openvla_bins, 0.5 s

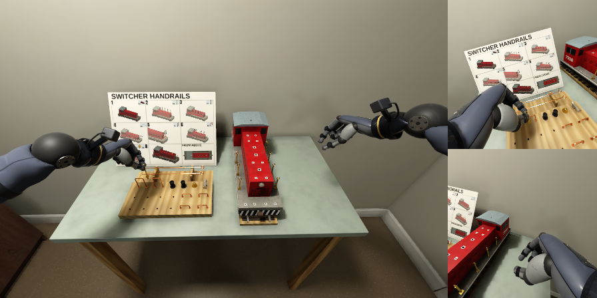R 310 -19 580, -50 61 62, -2 -72 70, 4, tips 15 32 125, 16 60 125, 6 43 74, -10 40 66, -21 39 59. L -251 51 575, 40 64 66, 11 68 -73, 0, tips 15 -41 124, 16 -55 126, 6 -44 66, -10 -41 59, -21 -41 54. Base. Camera 1377, 0 -76 -65

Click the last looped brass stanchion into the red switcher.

128 128 128 128 128 128 12 128 128 128 128 128 128 128 128 128 128 128 128 128 128 128 183 104 139 128 128 128 0 128 128 128 128 128 128 128 128 128 128 128 128 128 128 128 128 128 128
